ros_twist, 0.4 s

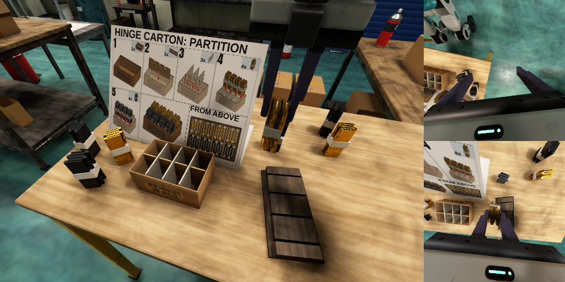R 426 -136 209, 0 -1 -100, -39 -92 0, 32. L 377 461 256, 0 0 -100, 0 100 0, 128. Base. Head -3 45. Camera 151 -4 414, 71 -4 -71, -5 -100 0

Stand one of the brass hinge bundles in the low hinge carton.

right_twist: {linear: {x: 0.003, y: 0.152, z: -0.005}, angular: {x: 0.00, y: 0.00, z: 0.00}}
right_gripper: {position: 0.000}
left_twist: {linear: {x: 0.000, y: 0.000, z: 0.000}, angular: {x: 0.00, y: 0.00, z: 0.00}}
left_gripper: {position: 0.128}
cmd_vel: {linear: {x: 0.000, y: 0.000}, angular: {z: 0.000}}
head: {pan: 0.00, tilt: 0.00}
